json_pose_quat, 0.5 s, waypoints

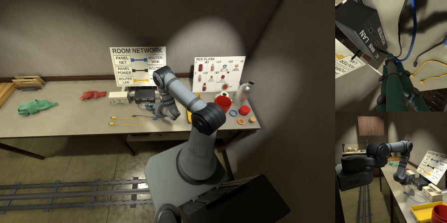R 596 58 82, 75 37 -55, -49 -24 -84, 18. Base. Camera 5 141 896, 50 -21 -84, -39 -92 0
{"arm": {"position": [0.596, 0.058, 0.082], "rotation": [0.403, -0.747, 0.465, -0.250], "gripper": 0.018}, "base": [0.000, 0.000, 0.000]}

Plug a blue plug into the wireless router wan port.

{"arm": {"position": [0.604, 0.073, 0.081], "rotation": [0.352, -0.648, 0.594, -0.322], "gripper": 0.000}}
